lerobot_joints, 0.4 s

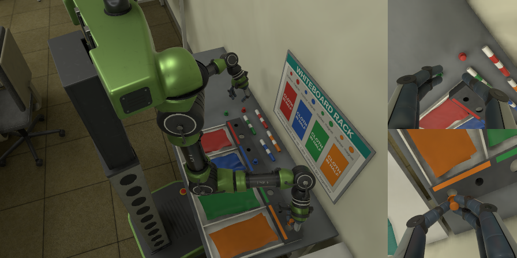R joints 30 1 97 -40 -96 -95, 382 -478 96, 0 0 -100, 51 86 0, 2, tips 0 -11 145, 12 11 146, -12 7 146. L joints 4 11 86 37 -80 113, 568 190 101, 0 0 -100, 47 -88 0, 36, tips 0 27 145, 12 -26 147, -12 -26 147. Torso joints 707. Base. Camera -95 -694 1227, 25 57 -78, 88 -46 -6
{"right_j1.pos": 30.2, "right_j2.pos": 1.0, "right_j3.pos": 97.2, "right_j4.pos": -40.4, "right_j5.pos": -96.4, "right_j6.pos": -94.8, "right_grip.pos": 2, "right_thumb_x.pos": 0.0, "right_thumb_y.pos": -10.7, "right_thumb_z.pos": 144.6, "right_index_x.pos": 11.5, "right_index_y.pos": 11.0, "right_index_z.pos": 145.8, "right_middle_x.pos": -11.5, "right_middle_y.pos": 6.6, "right_middle_z.pos": 145.9, "left_j1.pos": 4.0, "left_j2.pos": 11.1, "left_j3.pos": 85.7, "left_j4.pos": 36.6, "left_j5.pos": -80.1, "left_j6.pos": 112.8, "left_grip.pos": 28, "left_thumb_x.pos": 0.0, "left_thumb_y.pos": 26.9, "left_thumb_z.pos": 145.3, "left_index_x.pos": 11.5, "left_index_y.pos": -25.9, "left_index_z.pos": 146.5, "left_middle_x.pos": -11.5, "left_middle_y.pos": -26.1, "left_middle_z.pos": 146.8, "t1.pos": 707.3, "forward.pos": 0.0, "left.pos": 0.0, "turn_left.pos": 0.0}

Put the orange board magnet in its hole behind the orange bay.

{"right_j1.pos": 30.3, "right_j2.pos": 1.0, "right_j3.pos": 94.7, "right_j4.pos": -40.3, "right_j5.pos": -94.4, "right_j6.pos": -93.3, "right_grip.pos": 0, "right_thumb_x.pos": 0.0, "right_thumb_y.pos": -3.7, "right_thumb_z.pos": 141.7, "right_index_x.pos": 11.5, "right_index_y.pos": 1.6, "right_index_z.pos": 141.7, "right_middle_x.pos": -11.5, "right_middle_y.pos": 2.0, "right_middle_z.pos": 143.8, "left_j1.pos": 4.0, "left_j2.pos": 11.1, "left_j3.pos": 85.7, "left_j4.pos": 36.6, "left_j5.pos": -80.1, "left_j6.pos": 112.8, "left_grip.pos": 28, "left_thumb_x.pos": 0.0, "left_thumb_y.pos": 27.8, "left_thumb_z.pos": 145.3, "left_index_x.pos": 11.5, "left_index_y.pos": -25.8, "left_index_z.pos": 146.6, "left_middle_x.pos": -11.5, "left_middle_y.pos": -25.9, "left_middle_z.pos": 146.8, "t1.pos": 707.2, "forward.pos": 0.1, "left.pos": 0.0, "turn_left.pos": 0.0}
